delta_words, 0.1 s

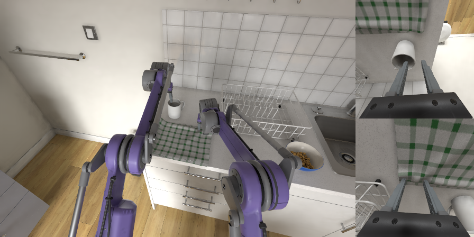R 147 688 640, 8 94 34, -97 0 22, 48. L -59 580 760, 6 93 35, -99 0 17, 36. Camera 707, 0 69 72, 100 0 0

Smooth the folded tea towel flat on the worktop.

R right 1 down 1 away 3 tipaway 0 open 1 L right 0
